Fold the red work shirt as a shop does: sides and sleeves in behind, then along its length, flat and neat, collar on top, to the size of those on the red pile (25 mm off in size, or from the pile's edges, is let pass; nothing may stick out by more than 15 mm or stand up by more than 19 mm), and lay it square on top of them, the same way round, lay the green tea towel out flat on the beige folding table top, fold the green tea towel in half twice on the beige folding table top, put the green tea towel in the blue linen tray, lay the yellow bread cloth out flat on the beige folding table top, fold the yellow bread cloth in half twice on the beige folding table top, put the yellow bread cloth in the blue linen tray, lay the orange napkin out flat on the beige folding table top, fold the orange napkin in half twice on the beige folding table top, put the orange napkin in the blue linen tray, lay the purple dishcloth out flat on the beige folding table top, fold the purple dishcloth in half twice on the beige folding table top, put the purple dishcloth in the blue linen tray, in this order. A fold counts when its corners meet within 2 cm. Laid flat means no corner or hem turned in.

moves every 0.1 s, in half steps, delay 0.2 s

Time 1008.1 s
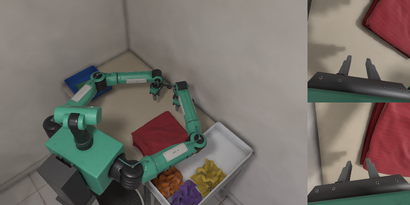C552 R541849511500600500448500415039e554805417 L503849534500600500447500415040e411791520

B458473464
B467478470
B480487481
B493493491
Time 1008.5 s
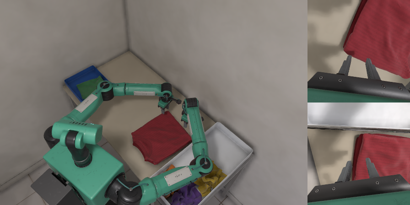C552 R555848470500600501438501421039e557805376 L520847498500600501438501422040e427791495

B499488492
B499474486
B497459479
B495447473
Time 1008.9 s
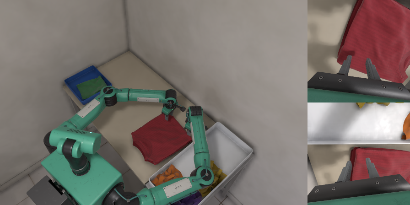C552 R559849463500600499436500423039e561805366 L525849492500600500436500424040e435791489

B494441469
B494439468
B495442469
B496449473
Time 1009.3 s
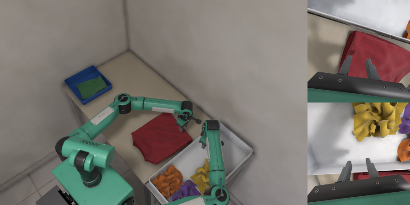C552 R581848436500600500430500428039e574805343 L549848467500600501430500428040e455791474

B497459478
B498472485
B499487492
hold
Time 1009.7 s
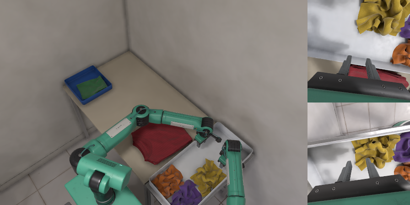C552 R604848404500600500425500434039e589805312 L574848438499600501424500435040e482791453

hold
hold
hold
hold
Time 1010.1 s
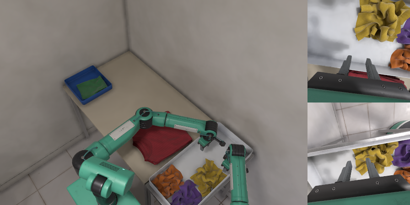C552 R604848403500600500424500435039e589805311 L575848437500600501424500435040e483791452

hold
hold
R496502503 L498502500500498498500
R500508502500498500503 L503508495498494498497
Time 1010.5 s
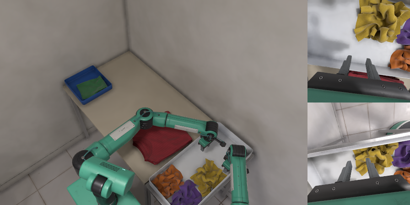C552 R605848402500600500424500435039e589805310 L576848436500600501424500435040e484791452

R503516504500494500500 L511518490495490497507
R503524506500492502492 L517526490493486495497
R503532510498490502500 L520534487491482493500
R504538512498488502494 L524538487491478493497
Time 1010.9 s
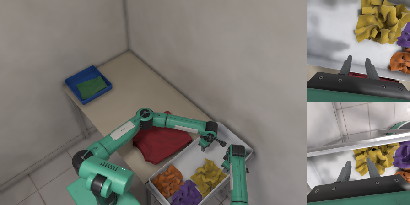C552 R605851403500600500426500433042e588806312 L578851435502600499427500431037e485794450

R506540513498488502500 L526542486491478493500
R506540511500488502500 L526542484491478491497
R503542508500490502500 L522542483491478491500
R503542506500490500500 L518542485493482493500
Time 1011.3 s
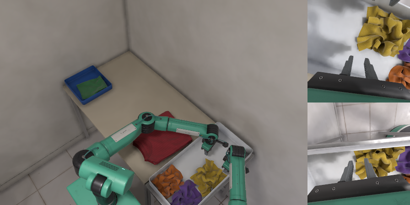C552 R607859405497600499432497427030e587809315 L584860433507599493439498421028e487800447

R503544504 L515544488495490497500
R500546502500498500503 L513546488
R498544500 L509544491
R498536500500500500495 L505536491
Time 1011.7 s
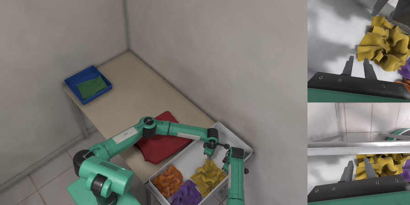C552 R608868407497600498436497423030e586812317 L587868430511599489447497415028e488804444

R498526500 L501524496
R496514501 L499514496
L497506496
hold
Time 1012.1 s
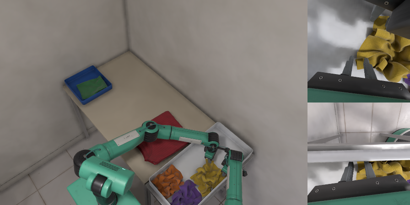C552 R608877407496600498436496423028e584816318 L589877428511599489447496415028e491809440

hold
R498498498
hold
hold
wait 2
